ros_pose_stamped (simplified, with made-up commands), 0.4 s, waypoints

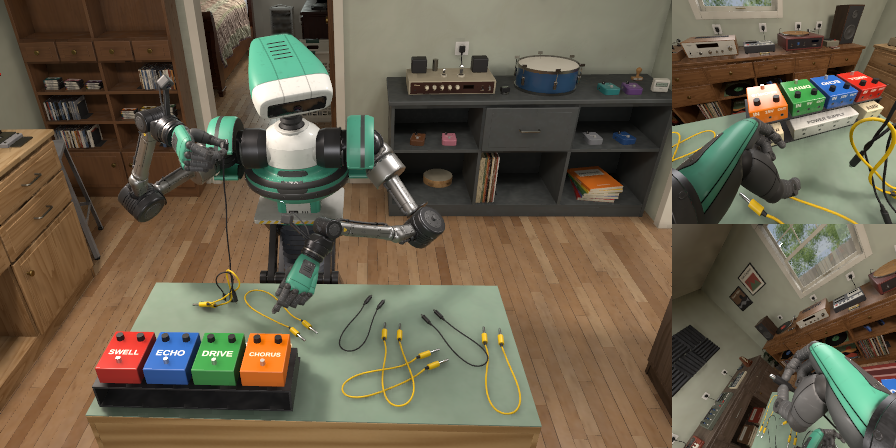R 496 -70 513, 0 97 -26, 100 0 0, 0, tips 17 35 106, 19 55 108, 7 45 63, -10 43 56, -22 41 51. L 496 -1 108, 0 -58 -82, -100 0 0, 32, tips 15 -14 124, 15 -79 125, 6 -44 75, -10 -41 66, -21 -39 60. Base. Camera 1553 226 992, -85 -6 -53, -5 100 -3
right_pose: {position: {x: 0.4963, y: -0.0704, z: 0.5130}, orientation: {x: -0.561, y: -0.561, z: -0.429, w: 0.432}}
right_gripper: {position: 0.0001}
right_thumb: {thumb_x: 0.0174, thumb_y: 0.0346, thumb_z: 0.1060}
right_index: {index_x: 0.0187, index_y: 0.0547, index_z: 0.1077}
right_middle: {middle_x: 0.0066, middle_y: 0.0447, middle_z: 0.0628}
right_ring: {ring_x: -0.0099, ring_y: 0.0426, ring_z: 0.0558}
right_little: {little_x: -0.0221, little_y: 0.0414, little_z: 0.0510}
left_pose: {position: {x: 0.4962, y: -0.0014, z: 0.1085}, orientation: {x: 0.675, y: -0.673, z: 0.213, w: 0.215}}
left_gripper: {position: 0.0322}
left_thumb: {thumb_x: 0.0151, thumb_y: -0.0143, thumb_z: 0.1243}
left_index: {index_x: 0.0148, index_y: -0.0794, index_z: 0.1252}
left_middle: {middle_x: 0.0061, middle_y: -0.0436, middle_z: 0.0747}
left_ring: {ring_x: -0.0097, ring_y: -0.0407, ring_z: 0.0662}
left_little: {little_x: -0.0209, little_y: -0.0390, little_z: 0.0599}
base: {forward: 0.0000, left: 0.0000, turn_left: 0.000}

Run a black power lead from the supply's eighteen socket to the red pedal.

right_pose: {position: {x: 0.5004, y: -0.0531, z: 0.5754}, orientation: {x: -0.561, y: -0.561, z: -0.429, w: 0.431}}
right_gripper: {position: 0.0000}
right_thumb: {thumb_x: 0.0182, thumb_y: 0.0412, thumb_z: 0.1024}
right_index: {index_x: 0.0198, index_y: 0.0475, index_z: 0.1033}
right_middle: {middle_x: 0.0066, middle_y: 0.0448, middle_z: 0.0627}
right_ring: {ring_x: -0.0100, ring_y: 0.0428, ring_z: 0.0554}
right_little: {little_x: -0.0214, little_y: 0.0406, little_z: 0.0519}
left_pose: {position: {x: 0.5007, y: 0.0164, z: 0.1717}, orientation: {x: 0.674, y: -0.674, z: 0.213, w: 0.214}}
left_gripper: {position: 0.0321}
left_thumb: {thumb_x: 0.0144, thumb_y: -0.0136, thumb_z: 0.1246}
left_index: {index_x: 0.0147, index_y: -0.0794, index_z: 0.1253}
left_middle: {middle_x: 0.0061, middle_y: -0.0432, middle_z: 0.0745}
left_ring: {ring_x: -0.0098, ring_y: -0.0409, ring_z: 0.0662}
left_little: {little_x: -0.0214, little_y: -0.0389, little_z: 0.0601}
